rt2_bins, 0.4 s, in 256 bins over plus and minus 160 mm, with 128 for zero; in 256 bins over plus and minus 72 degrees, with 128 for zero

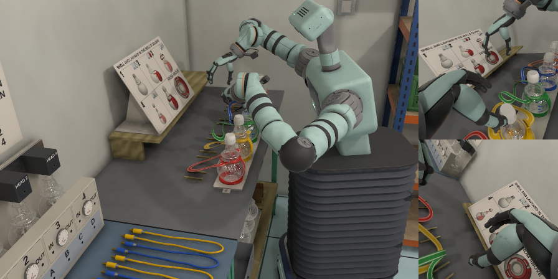R 480 -92 1060, 17 5 -98, 96 21 18, 57, tips 13 4 105, 20 74 106, 5 74 105. L 424 79 1032, -20 -47 -86, -73 66 -19, 57, tips 13 -4 105, 20 -74 105, 5 -74 105. Base. Camera 486 1394 1596, 3 -88 -47, -100 -1 -5

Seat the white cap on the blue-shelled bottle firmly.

0 135 34 130 129 125 125 76 128 128 128 128 128 128 128 128 128 110 59 129 140 116 110 72 128 128 128 128 128 128 128 128 128 128 128 128
